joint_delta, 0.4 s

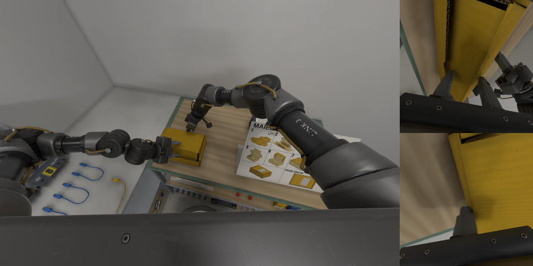R joints 83 -5 -122 54 -39 24 -93, 588 61 80, -6 40 -92, -96 24 17, 0. L joints 63 45 -98 128 -25 -42 24, 441 104 135, 43 -54 -72, 77 -19 61, 49. Torso joints 827. Base. Head -1 54. Camera 123 -1 713, 58 -1 -81, -2 -100 0

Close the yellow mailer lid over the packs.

R499499500499500503500500 L518494497494468519545499 B500500500
